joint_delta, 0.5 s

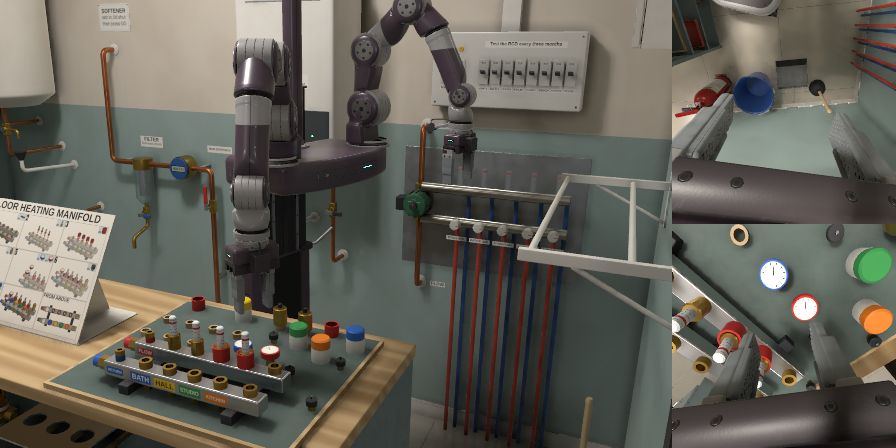R joints 51 33 41 82 -1 23 -32, 307 -494 1014, 0 -1 -100, 30 95 -1, 50. L joints 15 1 33 120 0 26 -15, 324 256 1153, 0 0 -100, 0 100 0, 94. Torso joints 910. Base. Camera 1166 -1248 1505, -62 73 -28, 76 65 0

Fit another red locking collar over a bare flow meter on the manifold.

R309461603613518328483500 L501500500500502500498500 B500500500
